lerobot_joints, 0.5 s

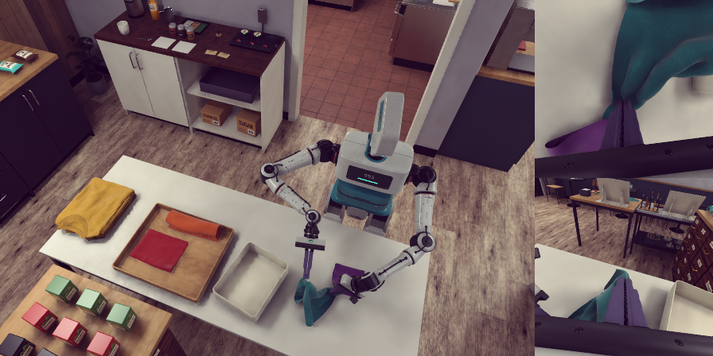R joints 87 46 -96 112 25 -56 79, 638 -136 209, 86 18 -48, 20 -98 -1, 2. L joints 69 14 -76 55 93 -67 33, 579 -5 23, 0 -50 -87, 0 -87 50, 2. Torso joints 359. Base. Camera 1346 -31 1721, -59 -24 -77, -37 93 -1
{"right_j1.pos": 87.4, "right_j2.pos": 45.6, "right_j3.pos": -96.4, "right_j4.pos": 112.0, "right_j5.pos": 25.2, "right_j6.pos": -56.1, "right_j7.pos": 78.7, "right_grip.pos": 2, "left_j1.pos": 69.1, "left_j2.pos": 14.1, "left_j3.pos": -75.9, "left_j4.pos": 54.8, "left_j5.pos": 93.4, "left_j6.pos": -67.4, "left_j7.pos": 32.9, "left_grip.pos": 1, "t1.pos": 359.1, "forward.pos": 0.0, "left.pos": 0.0, "turn_left.pos": 0.0}

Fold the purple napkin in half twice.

{"right_j1.pos": 87.2, "right_j2.pos": 45.7, "right_j3.pos": -96.1, "right_j4.pos": 112.2, "right_j5.pos": 24.3, "right_j6.pos": -55.9, "right_j7.pos": 79.1, "right_grip.pos": 1, "left_j1.pos": 69.0, "left_j2.pos": 14.1, "left_j3.pos": -75.9, "left_j4.pos": 54.9, "left_j5.pos": 93.4, "left_j6.pos": -67.4, "left_j7.pos": 32.9, "left_grip.pos": 1, "t1.pos": 359.1, "forward.pos": 0.1, "left.pos": 0.0, "turn_left.pos": 0.0}
